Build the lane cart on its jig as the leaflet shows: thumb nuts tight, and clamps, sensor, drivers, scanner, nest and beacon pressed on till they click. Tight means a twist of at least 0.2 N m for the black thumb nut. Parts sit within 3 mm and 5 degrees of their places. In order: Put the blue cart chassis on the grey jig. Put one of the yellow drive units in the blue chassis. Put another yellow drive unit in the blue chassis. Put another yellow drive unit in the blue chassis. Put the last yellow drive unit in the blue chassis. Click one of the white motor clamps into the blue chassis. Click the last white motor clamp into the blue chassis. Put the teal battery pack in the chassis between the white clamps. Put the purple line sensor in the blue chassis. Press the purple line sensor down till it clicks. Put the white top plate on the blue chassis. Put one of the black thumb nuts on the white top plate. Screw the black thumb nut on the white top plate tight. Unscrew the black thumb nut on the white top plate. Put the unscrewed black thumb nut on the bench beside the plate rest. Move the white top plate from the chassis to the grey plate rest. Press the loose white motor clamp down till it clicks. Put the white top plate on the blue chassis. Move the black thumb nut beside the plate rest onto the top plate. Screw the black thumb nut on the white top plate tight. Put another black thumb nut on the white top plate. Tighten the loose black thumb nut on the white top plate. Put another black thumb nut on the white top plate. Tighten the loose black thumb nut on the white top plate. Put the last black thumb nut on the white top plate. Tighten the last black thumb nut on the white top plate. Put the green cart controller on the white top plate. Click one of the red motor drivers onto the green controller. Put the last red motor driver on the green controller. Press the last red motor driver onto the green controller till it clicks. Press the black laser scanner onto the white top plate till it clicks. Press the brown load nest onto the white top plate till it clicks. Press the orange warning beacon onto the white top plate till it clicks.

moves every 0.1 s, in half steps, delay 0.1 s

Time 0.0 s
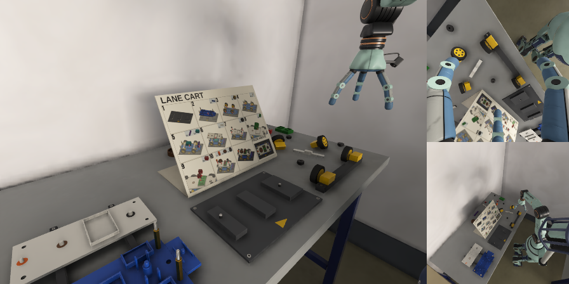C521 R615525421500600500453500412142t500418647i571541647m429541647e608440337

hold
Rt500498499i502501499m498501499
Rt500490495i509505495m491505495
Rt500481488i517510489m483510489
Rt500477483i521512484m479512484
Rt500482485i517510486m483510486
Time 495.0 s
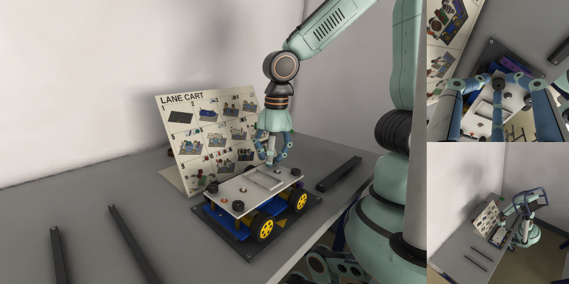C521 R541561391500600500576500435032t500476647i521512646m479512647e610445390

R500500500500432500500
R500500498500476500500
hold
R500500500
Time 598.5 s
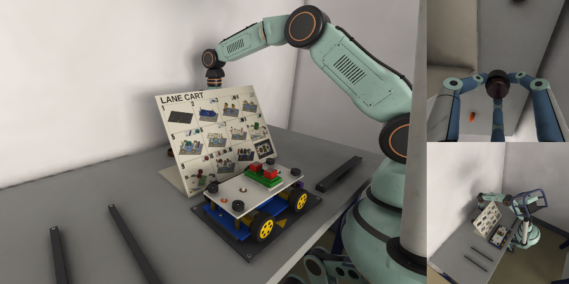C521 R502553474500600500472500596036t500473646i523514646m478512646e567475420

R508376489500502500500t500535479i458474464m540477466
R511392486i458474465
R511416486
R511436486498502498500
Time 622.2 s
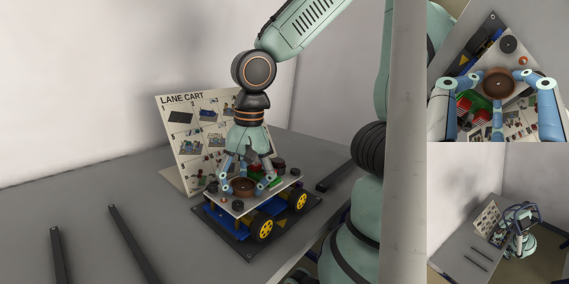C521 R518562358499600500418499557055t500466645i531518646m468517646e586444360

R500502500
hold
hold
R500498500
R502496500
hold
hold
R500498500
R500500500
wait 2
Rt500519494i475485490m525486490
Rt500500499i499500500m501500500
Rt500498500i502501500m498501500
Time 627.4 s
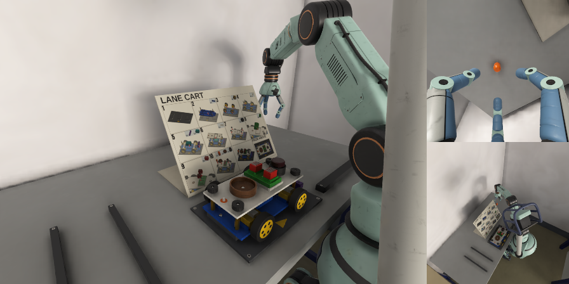C521 R564556498500600499412500548072t500456646i538522646m462521646e574472413

R494546507
R498524500
hold
R500502500
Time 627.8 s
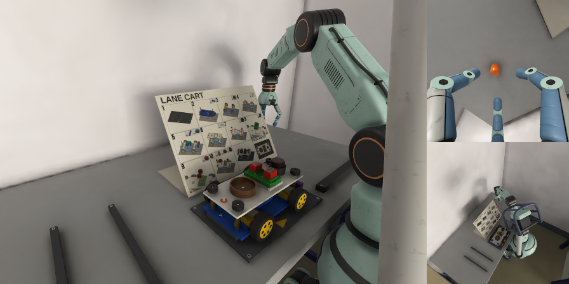C521 R563565499500600500412500548072t500456646i538522646m462521646e573477417

hold
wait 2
R506520499
R511542498
R508550500
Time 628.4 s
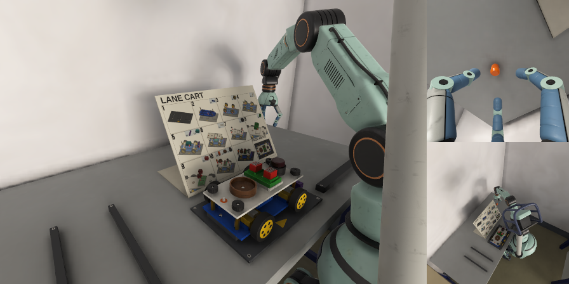C521 R564568499500600500412500548072t500456646i538522646m462521646e573478418

R504548499
R502534498
R500522500
hold
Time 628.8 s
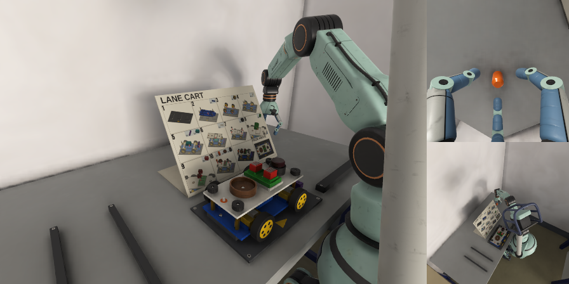C521 R565576499500600500412500548072t500456646i538522646m462521646e573480420

hold
hold
hold
Rt500505500i496498500m504498500
hold
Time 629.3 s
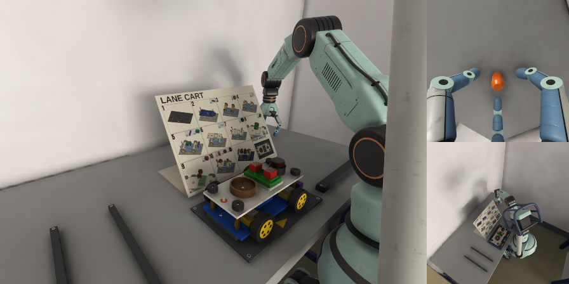C521 R565578499500600500412500548071t500457646i538522646m462521646e573480420

Rt500505500i496498500m504498500
Rt500505500i496498500m504498500
Rt500505500i496498500m504498500
Rt500505500i496498500m504498500
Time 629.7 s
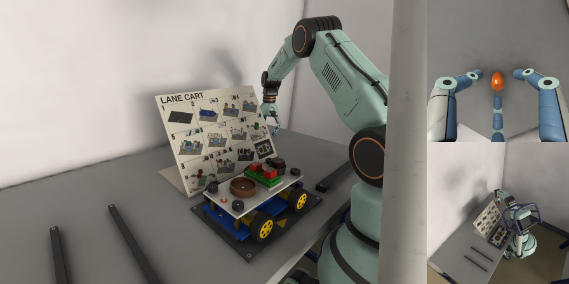C521 R565578499500600500412500548060t500463647i533520646m467519646e573480420

Rt500505500i496498500m504498500
Rt500505500i496498500m504498500
Rt500505500i497498500m504498500
Rt500505500i497498500m504498500
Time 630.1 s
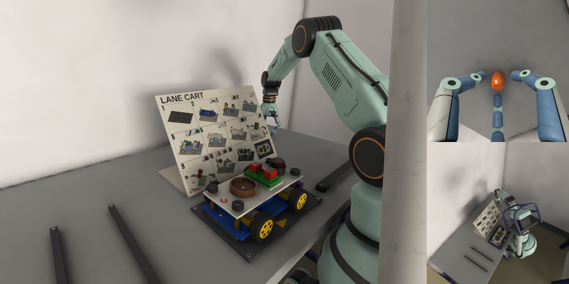C521 R565578499500600500412500548048t500470647i529517646m471516646e573480420

Rt500505500i497498500m504498500
Rt500505500i497498500m504498500
Rt500505500i497498500
Rt500505500i497498500m503498500
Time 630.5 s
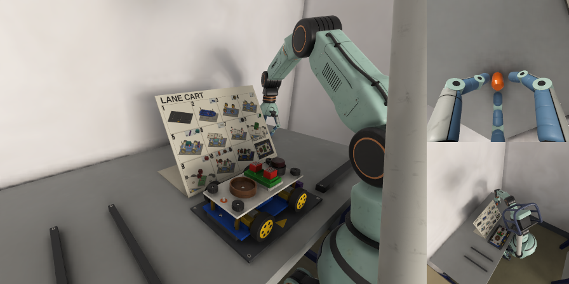C521 R565578499500600500412500548038t500476646i525515646m476514646e573480420

Rt500505500i497498500m503498500
Rt500505500i497498500m503498500
Rt500505500i502501500m503498500
Rt500505500m503498500
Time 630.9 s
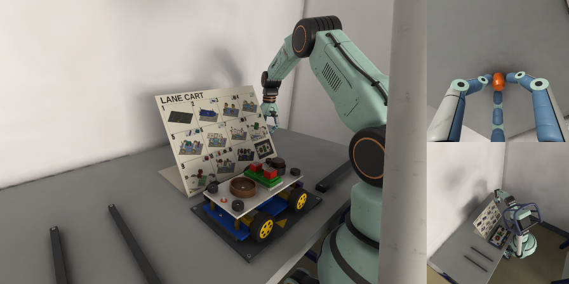C521 R565578499500600500412500548029t500482647i522513646m479512646e573480420

Rt500505500m503498500
Rt500505500m504498500
Rt500505500
Rt500505500m504498500
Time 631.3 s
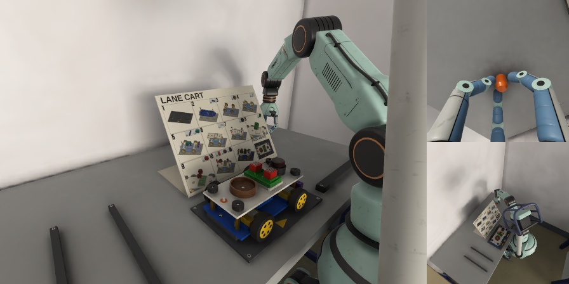C521 R565578499500600500412500548024t500488647i525515646m483510646e573480420

Rt500505500m504498500
Rt500505500m504498500
Rm504498500
Rm504498500
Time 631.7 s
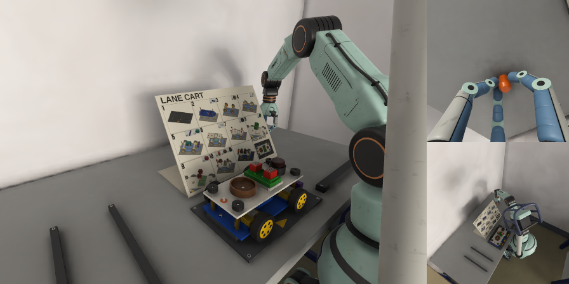C521 R565578499500600500412500548017t500494647i525515646m487508646e573480420

Rm504498500
Rm504497500
Rm504497500
Rm505497500
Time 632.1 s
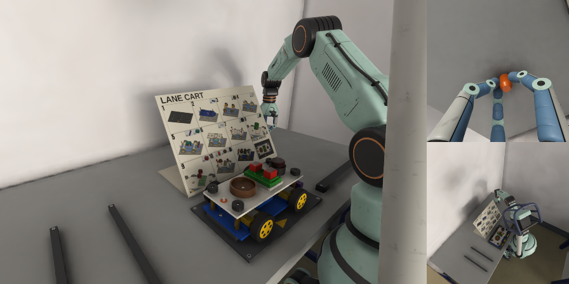C521 R565578499500600500412500548014t500495647i525515646m490506647e573480420

Rm504498499
Rt500514492i483490493m518490488
Rt500527481i467481481m532482471
Rt500534471i459476467m540477455
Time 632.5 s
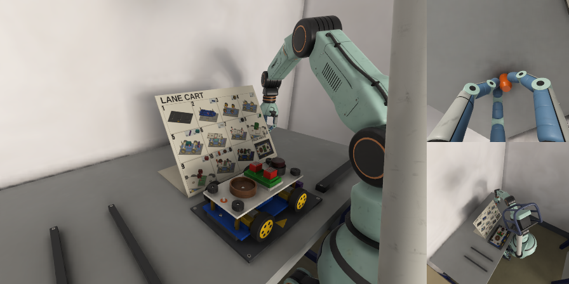C521 R565578499500600500412500548009t500497646i523512645m492504647e573480420

R500484500498498500500i466482472
R500454498t500528475i476486480m538473456
R499422487t500495503i508505508m500493500
R495400466500498500500m500493501
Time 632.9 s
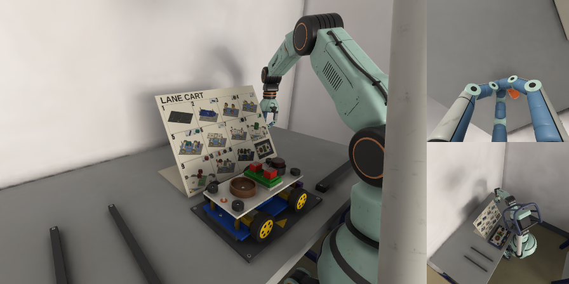C521 R565571499500600500412500547000t500501643i508505639m496509646e573479419

R493390447i506504507m501493500
R489390434500498500500i500501503
R486398421500496500500i497498501
R478412408498496500500t500501500i495497500
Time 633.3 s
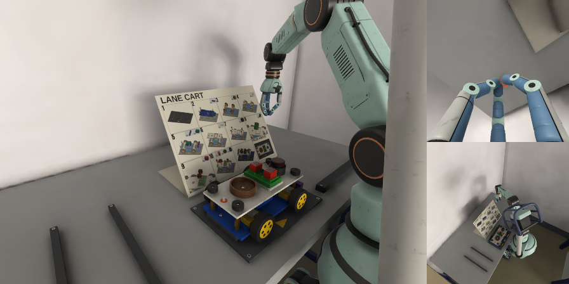C521 R563547487500600501411499546004t500495647i514508647m492505649e573465405

R469430395498496500500i495497500
R462458388i495497500
R456482380498496500500i495497500
R450502379i494497499
